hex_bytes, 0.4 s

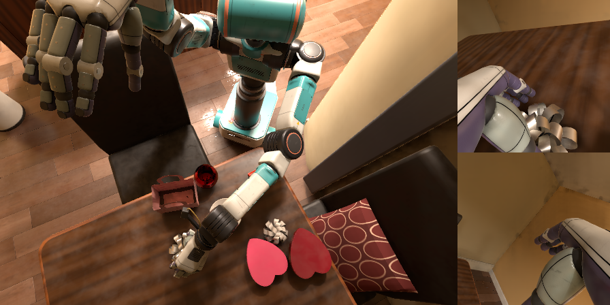R -131 237 166, -14 76 -63, -16 -65 -75, 93, tips 15 -10 122, 21 103 119, 4 105 123, -13 105 119, -28 101 98. L -125 798 -22, -36 93 10, 38 4 92, 88, tips 14 9 120, 21 -94 122, 4 -94 123, -13 -95 120, -28 -93 103. Camera 839, 3 93 36, 100 -3 0

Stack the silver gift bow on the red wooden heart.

8008008008008008000008008008008008008008008008008008008008008008007C38048A57F07EC7D80008038967CB80174C7A77FF74F7C57FF74C7CE7F97607A0
